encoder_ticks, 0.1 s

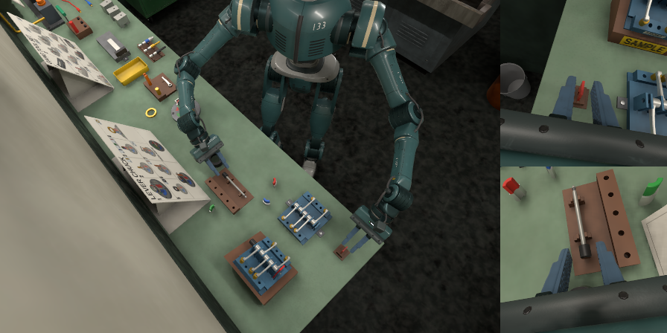R joints 49 40 -45 86 -101 65 -32, 578 -158 55, 33 58 -74, 87 -50 0, 34. L joints 61 38 -43 51 -99 53 -36, 718 334 85, 66 -38 -64, -50 -87 0, 22. Torso joints 435. Base. Camera 977 170 1062, -39 -20 -90, -32 94 -7
2607,2501,1535,3031,903,2790,1686,34,2742,2475,1564,2628,925,2647,1640,22,435,0,0,2048

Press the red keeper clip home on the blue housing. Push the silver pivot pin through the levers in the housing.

2607,2501,1535,3031,903,2790,1686,34,2742,2473,1562,2627,922,2644,1642,22,435,0,0,2048
